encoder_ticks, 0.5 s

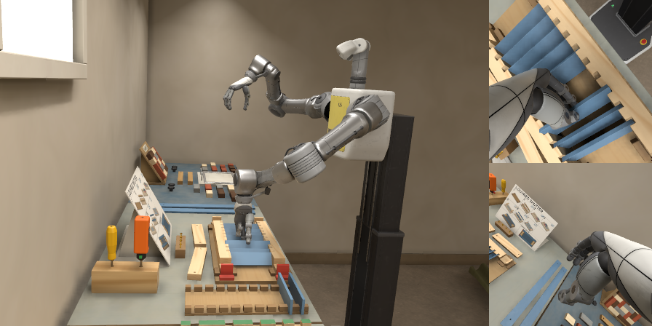R joints 40 77 -2 139 83 -96 50, 503 -323 1366, 0 1 -100, 98 21 0, 62, tips 12 12 134, 25 90 136, 6 89 136, -11 90 131. L joints 54 45 -87 109 58 -76 -10, 501 210 901, 0 67 -74, 2 74 67, 3, tips 17 -40 135, 25 -59 136, 7 -59 135, -11 -46 60. Torso joints 906. Base. Camera 748 1664 1475, -14 -97 -18, -99 14 6
2500,2920,2030,3630,2990,951,2622,62,12,12,134,25,90,136,6,89,136,-11,90,131,2665,2558,1061,3291,2705,1183,1938,3,17,-40,135,25,-59,136,7,-59,135,-11,-46,60,906,0,0,2048

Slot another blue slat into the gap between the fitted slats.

2500,2920,2030,3630,2990,951,2622,62,12,12,134,25,90,136,6,89,136,-11,90,131,2651,2566,1057,3282,2692,1202,1926,0,17,-54,130,24,-53,134,6,-53,133,-11,-46,60,906,0,0,2048
